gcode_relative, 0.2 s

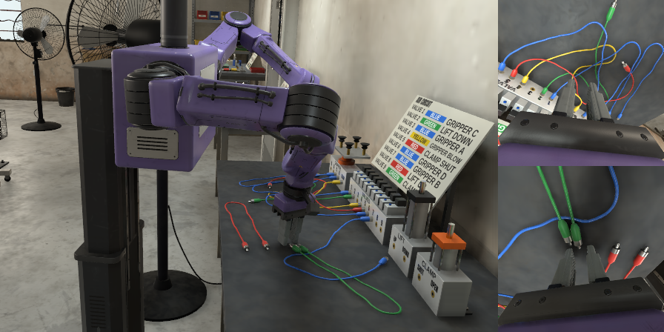R 346 -7 23, -7 10 -99, -80 -60 0, 23. L 378 309 163, 6 4 -100, -61 80 0, 23. Base. Camera 305 -1079 541, -6 95 -30, 100 8 5

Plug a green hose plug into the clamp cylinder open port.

T1 G91 G1 X1.3 Y-0.5 Z-3.7 A-0.3 B-0.3 C0.0 S23.1
